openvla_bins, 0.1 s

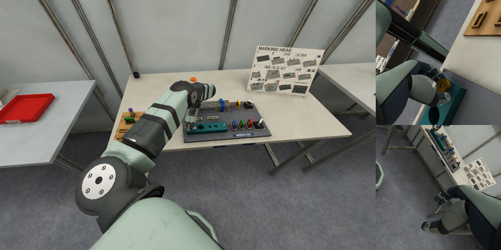R 543 434 256, 0 62 79, -25 -76 60, 51, tips 12 8 104, 20 71 105, 5 71 105, -8 34 56. L 7 6 749, 0 62 79, 26 -76 60, 29, tips 13 -18 104, 20 -60 106, 5 -59 106, -8 -34 55. Base. Head 40 52. Camera 654, 0 -62 -78

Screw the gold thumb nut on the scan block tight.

128 128 128 128 128 128 162 128 128 128 128 128 128 128 128 128 128 128 128 128 128 128 128 128 128 68 128 127 128 128 128 128 128 127 128 128 128 128 128 128 128 128 128
